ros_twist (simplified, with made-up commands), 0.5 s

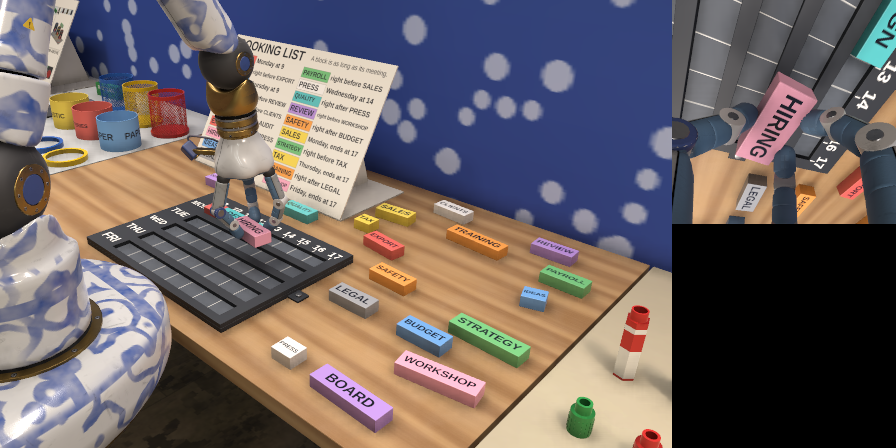R 444 83 84, 12 -2 -99, 99 -12 12, 33, tips 0 -30 147, 18 12 146, -19 11 147. Base. Camera -114 -608 514, 66 61 -44, 68 -73 1

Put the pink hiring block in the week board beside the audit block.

twist: {linear: {x: 0.035, y: 0.220, z: -0.001}, angular: {x: 0.00, y: 0.00, z: 0.17}}
gripper: {position: 0.018}
thumb: {thumb_x: 0.000, thumb_y: 0.000, thumb_z: 0.000}
index: {index_x: 0.000, index_y: 0.000, index_z: 0.000}
middle: {middle_x: 0.000, middle_y: 0.000, middle_z: 0.000}
cmd_vel: {linear: {x: 0.000, y: 0.000}, angular: {z: 0.000}}
